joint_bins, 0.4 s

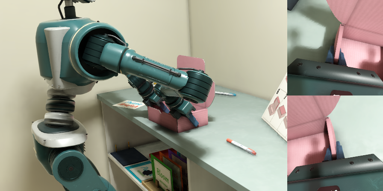R joints 63 40 -98 121 21 -75 88, 438 -107 825, 61 6 -79, 10 -99 0, 9. L joints 67 34 -104 121 21 -87 104, 423 107 825, 61 7 -79, 10 -99 -1, 10. Torso joints 393. Base. Camera -323 -1408 1338, 38 89 -25, 91 -41 -8

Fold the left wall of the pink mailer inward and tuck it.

128 128 128 128 128 128 128 0 125 127 127 124 125 131 128 19 128 128 128 128
